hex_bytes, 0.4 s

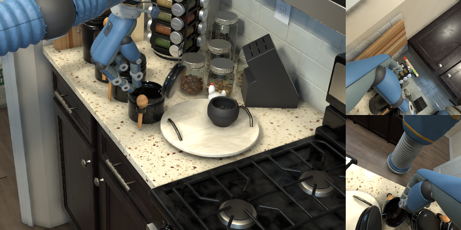R -79 855 1463, 40 90 19, -84 44 -32, 0, tips 28 63 198, 30 85 200, 11 72 101, -19 69 90. L -290 716 1665, 97 2 -22, -22 9 -97, 154, tips 26 17 196, 37 -167 199, 7 -168 200, -22 -169 194. Camera 1891, 3 55 84, 100 -5 0

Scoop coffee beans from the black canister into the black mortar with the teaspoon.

7FD80F7F293D7EC809FFC7FD81C7FD8047E57FE800800800800800800800800800800800800000800800800800800800800800800800800800
